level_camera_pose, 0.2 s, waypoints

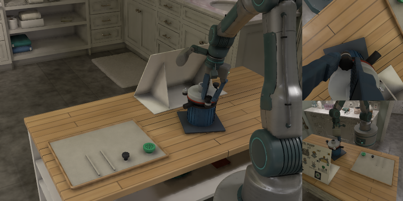R 225 642 1216, -12 99 5, -90 -13 41, 25. Camera 805, 1 48 88, 100 -2 0
R556660554488599505410487541025

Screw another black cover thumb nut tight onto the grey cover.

R557660555492599512445486582011
